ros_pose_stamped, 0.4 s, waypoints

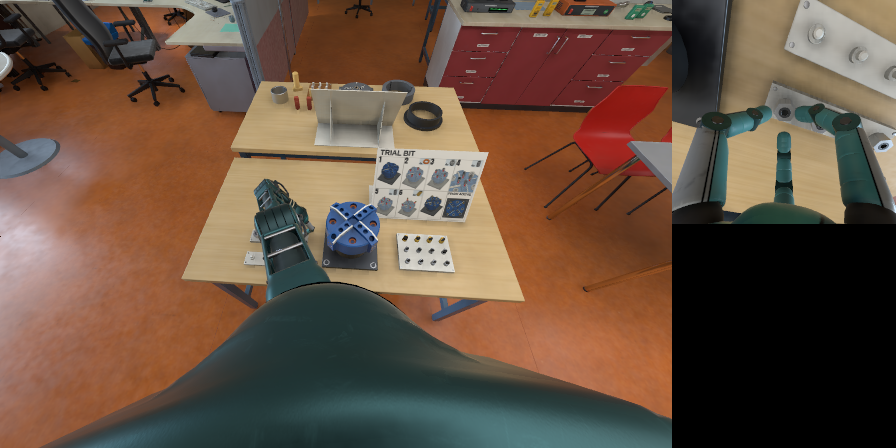R 557 99 65, 0 0 -100, 30 95 0, 32, tips 0 -25 151, 21 12 151, -21 12 151. Camera 98 -6 845, 52 -5 -85, -9 -100 0
pose: {position: {x: 0.5572, y: 0.0991, z: 0.0650}, orientation: {x: 0.154, y: 0.988, z: -0.001, w: 0.001}}
gripper: {position: 0.0321}
thumb: {thumb_x: 0.0000, thumb_y: -0.0254, thumb_z: 0.1513}
index: {index_x: 0.0206, index_y: 0.0119, index_z: 0.1513}
middle: {middle_x: -0.0206, middle_y: 0.0119, middle_z: 0.1513}

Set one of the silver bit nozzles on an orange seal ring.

pose: {position: {x: 0.5572, y: 0.0991, z: 0.0490}, orientation: {x: 0.146, y: 0.989, z: -0.002, w: 0.000}}
gripper: {position: 0.0387}
thumb: {thumb_x: 0.0000, thumb_y: -0.0277, thumb_z: 0.1523}
index: {index_x: 0.0238, index_y: 0.0140, index_z: 0.1520}
middle: {middle_x: -0.0238, middle_y: 0.0140, middle_z: 0.1520}
